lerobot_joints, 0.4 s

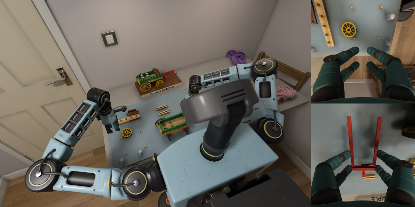R joints 114 42 -127 108 -84 64 158, 473 -180 849, 9 -1 -100, 14 99 0, 49, tips 19 -31 131, 19 34 131, -19 33 131, -19 -32 131. L joints 113 73 -98 118 -78 99 -136, 401 297 985, 0 0 -100, -100 2 0, 15, tips 19 15 131, 19 -16 131, -19 -16 131, -19 16 131. Torso joints 625. Base. Camera -100 190 1629, 66 -16 -74, -33 -94 -8
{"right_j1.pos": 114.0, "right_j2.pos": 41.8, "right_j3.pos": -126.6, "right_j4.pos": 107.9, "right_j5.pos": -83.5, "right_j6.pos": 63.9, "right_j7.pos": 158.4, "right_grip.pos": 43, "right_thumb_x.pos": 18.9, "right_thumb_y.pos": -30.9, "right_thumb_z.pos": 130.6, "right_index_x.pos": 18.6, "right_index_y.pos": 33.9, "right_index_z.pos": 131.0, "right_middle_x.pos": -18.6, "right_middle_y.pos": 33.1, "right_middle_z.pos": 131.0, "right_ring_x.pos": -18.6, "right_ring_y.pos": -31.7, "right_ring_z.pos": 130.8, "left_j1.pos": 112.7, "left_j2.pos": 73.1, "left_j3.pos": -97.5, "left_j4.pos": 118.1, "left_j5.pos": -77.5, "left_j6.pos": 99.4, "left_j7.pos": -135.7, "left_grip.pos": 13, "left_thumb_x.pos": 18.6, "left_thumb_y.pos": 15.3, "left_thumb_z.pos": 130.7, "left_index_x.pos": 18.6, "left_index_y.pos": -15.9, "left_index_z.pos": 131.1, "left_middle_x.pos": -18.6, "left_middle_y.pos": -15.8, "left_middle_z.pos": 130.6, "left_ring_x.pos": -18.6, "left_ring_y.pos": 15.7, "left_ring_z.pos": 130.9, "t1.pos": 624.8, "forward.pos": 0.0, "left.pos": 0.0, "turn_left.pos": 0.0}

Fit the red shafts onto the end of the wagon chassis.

{"right_j1.pos": 114.8, "right_j2.pos": 43.1, "right_j3.pos": -126.5, "right_j4.pos": 109.6, "right_j5.pos": -83.7, "right_j6.pos": 64.3, "right_j7.pos": 155.7, "right_grip.pos": 30, "right_thumb_x.pos": 18.9, "right_thumb_y.pos": -20.1, "right_thumb_z.pos": 128.4, "right_index_x.pos": 18.6, "right_index_y.pos": 16.0, "right_index_z.pos": 127.7, "right_middle_x.pos": -18.6, "right_middle_y.pos": 13.9, "right_middle_z.pos": 126.9, "right_ring_x.pos": -18.6, "right_ring_y.pos": -13.5, "right_ring_z.pos": 126.6, "left_j1.pos": 112.7, "left_j2.pos": 73.1, "left_j3.pos": -97.5, "left_j4.pos": 118.1, "left_j5.pos": -77.5, "left_j6.pos": 99.4, "left_j7.pos": -135.7, "left_grip.pos": 13, "left_thumb_x.pos": 18.6, "left_thumb_y.pos": 16.0, "left_thumb_z.pos": 130.7, "left_index_x.pos": 18.6, "left_index_y.pos": -15.9, "left_index_z.pos": 131.1, "left_middle_x.pos": -18.6, "left_middle_y.pos": -15.9, "left_middle_z.pos": 130.6, "left_ring_x.pos": -18.6, "left_ring_y.pos": 15.8, "left_ring_z.pos": 130.8, "t1.pos": 624.8, "forward.pos": -0.1, "left.pos": 0.2, "turn_left.pos": 0.0}
